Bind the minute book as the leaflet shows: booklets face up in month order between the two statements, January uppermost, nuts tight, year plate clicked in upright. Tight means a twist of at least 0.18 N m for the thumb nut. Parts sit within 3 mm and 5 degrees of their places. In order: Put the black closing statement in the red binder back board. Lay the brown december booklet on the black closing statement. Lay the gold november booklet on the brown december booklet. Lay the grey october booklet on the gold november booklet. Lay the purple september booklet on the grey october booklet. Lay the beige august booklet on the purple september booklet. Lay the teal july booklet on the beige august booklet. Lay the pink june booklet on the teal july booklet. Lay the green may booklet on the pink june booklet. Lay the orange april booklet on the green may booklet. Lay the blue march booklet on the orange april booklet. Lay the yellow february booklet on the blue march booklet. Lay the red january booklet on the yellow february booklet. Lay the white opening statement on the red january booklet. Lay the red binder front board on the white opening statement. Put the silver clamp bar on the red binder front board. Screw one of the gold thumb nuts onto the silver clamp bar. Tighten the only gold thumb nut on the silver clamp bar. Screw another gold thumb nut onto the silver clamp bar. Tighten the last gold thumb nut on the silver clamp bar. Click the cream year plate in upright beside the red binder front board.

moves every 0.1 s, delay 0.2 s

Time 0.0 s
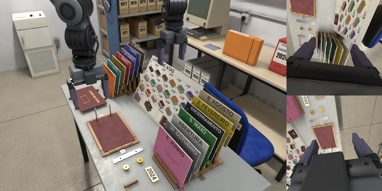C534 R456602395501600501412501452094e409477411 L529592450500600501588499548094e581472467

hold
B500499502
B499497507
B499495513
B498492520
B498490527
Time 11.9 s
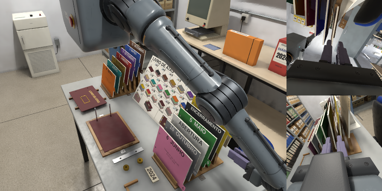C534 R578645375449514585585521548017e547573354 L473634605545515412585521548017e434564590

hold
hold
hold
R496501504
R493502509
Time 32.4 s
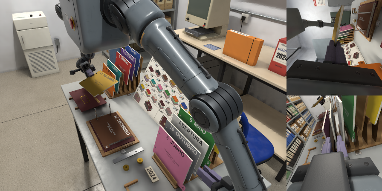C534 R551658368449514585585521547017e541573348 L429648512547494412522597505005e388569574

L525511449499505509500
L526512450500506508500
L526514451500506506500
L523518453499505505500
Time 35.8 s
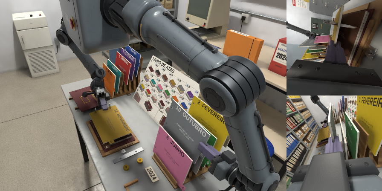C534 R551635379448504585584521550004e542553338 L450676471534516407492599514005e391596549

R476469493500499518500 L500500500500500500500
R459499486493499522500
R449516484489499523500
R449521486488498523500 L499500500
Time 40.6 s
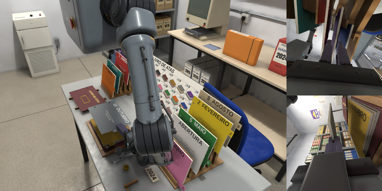C534 R471666433440497580498600502004e506594347 L463646582545514412585522547016e420561591

hold
L500501499
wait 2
R500498500
R500495499
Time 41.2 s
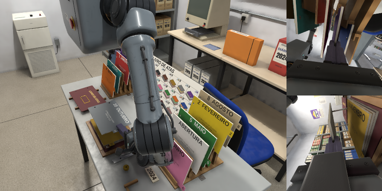C534 R471666433440497580498600502004e506595348 L464646582545514412585521547004e420561591

R500493499
R500493500
R500495501
R500497500
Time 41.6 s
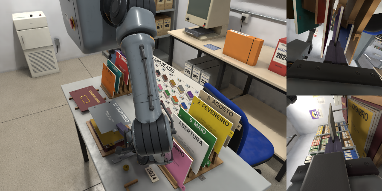C534 R471664433440499580500600501004e505593345 L464646582545514412585521547004e420561591

hold
hold
hold
R500502500
R500504500
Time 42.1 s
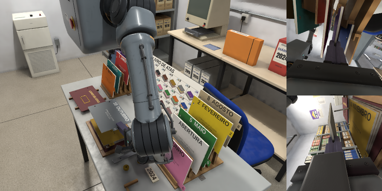C534 R471663433440499580499600501004e505592345 L464646582545514412585521547004e420561591

R499506500501500501500
R499508500
R500506500
R500504500
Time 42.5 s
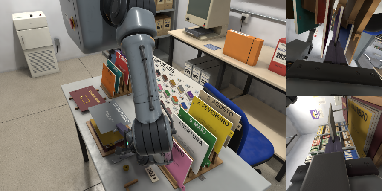C534 R471665433441498580499600502004e505593346 L464646582545514412585521547004e420561591

hold
hold
hold
R500497500
R500494500
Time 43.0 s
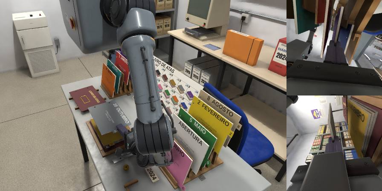C534 R471666433440496580498600503004e506595348 L464646582545514412585521547004e420561591

R500493500499500500500
R500494500
R500495500
R500497499
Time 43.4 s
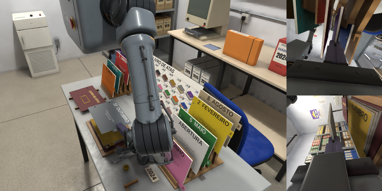C534 R471665433440498580499600501004e505593346 L464646582545514412585521547004e420561591

hold
R500499500
hold
hold
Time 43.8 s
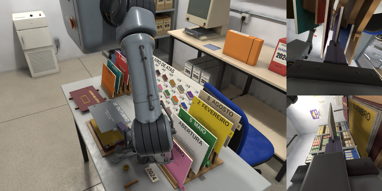C534 R471663433440498580499600501004e505592345 L464646582545514412585521547004e420561591

R500502499
R500504499501500500500
R501506499
R501508499
R500506499
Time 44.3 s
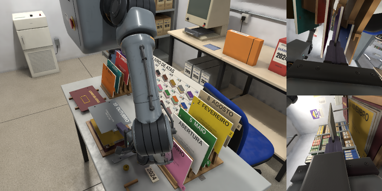C534 R471665433440498580499600502004e505593346 L464646582545514412585521547004e420561591

hold
R500500499
R500500499500500500500
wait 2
R500509500497500498500 L501492500
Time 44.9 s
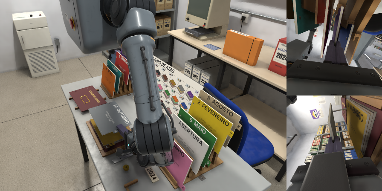C534 R471667433440498580499600502004e506595348 L464646582545514412585521547004e420561591

R500519501494500497500 L503480501
R500523501492500496500 L506462505497501498500
R500523501490499495500 L509448507494502496500
R499513499 L511440505492502495500
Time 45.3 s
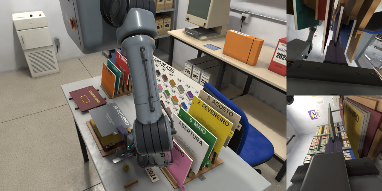C534 R471670433441501580500600499005e506596349 L464643582545515412585521547004e418557592

R499506500499500499515 L510437503490503496500
R500502500499500499513 L502437499488503497500
L492444493486502499500e465484489
L474473482487501505500e460494485
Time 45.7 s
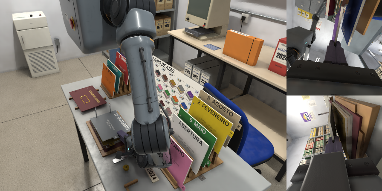C534 R471677433440511580505599490004e504596349 L469618584543503410588522542004e412543594

L458503472489500511500e468498486
L452520467490500513500
L454526468491500513500
R501502501497500499500 L456527468492500514500
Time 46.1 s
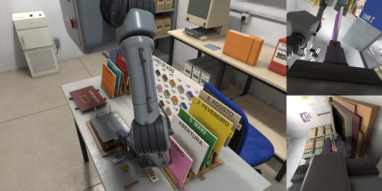C534 R471677433441512580506599490017e504596349 L459606577542490410586535536004e397539589

R503503500494500497500 L456527467492500514500
R507503494493500496500 L455527465492500515500
R512503488493500496500 L458526465492500515500e509511503
R515501483496500497500 L470525466493500514500e514518504
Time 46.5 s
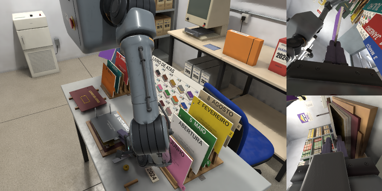C534 R472678433441516579508599485017e503595348 L438617562545488411576557530004e394539587

R515498479499500498500 L483525468493501513500e511525501
R514497478502500498500 L489525467493502513500e505527497
R513495476505501497500 L493527463493501515500
R513492472508502495500 L497526459492501516500
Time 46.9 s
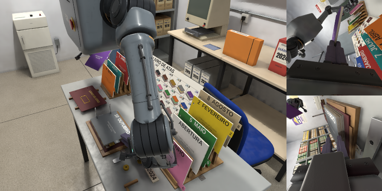C534 R477678426442524577512597479017e505590342 L425627549547488413563574524004e398545588

R514491470509502494500 L500524458492501516500
R515491469510502494500 L504522459493501515500
R516488469511502493500 L507519462493501515500
R518487467511502492500 L509516464494501514500
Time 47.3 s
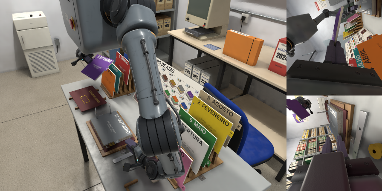C534 R483675414445520581519598488017e509585339 L424637536548490413548586516004e397556585

R520486463511502491500 L511517464495502513500
R526484455512501488500 L515520458495503514500
R530482447513500485500 L519521451495503514500
R533484448513500484500 L520517450496503511500
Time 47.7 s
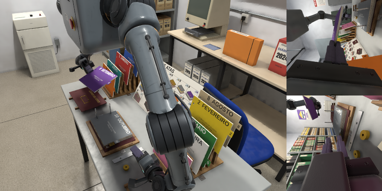C534 R491669399449513585531595504017e515579337 L427645519548493412528596508004e388565576

R534487453511500485500 L520513453498504509500
R537487456511499484500 L523509453499506508500e499520482
R540485455511498482500 L528507447499506507500e503524481
R546483457510498481500 L528512447500506506500
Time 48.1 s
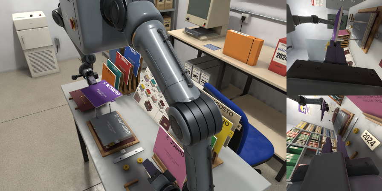C534 R505663377452509587552583520017e529573339 L435653497544497410510599502004e384576566

R550482462510498481500 L523517452500505505500
R554482480510498482500 L515519470500503503500
R557483499508497484500 L507518487
R558485518506498488500 L502513498
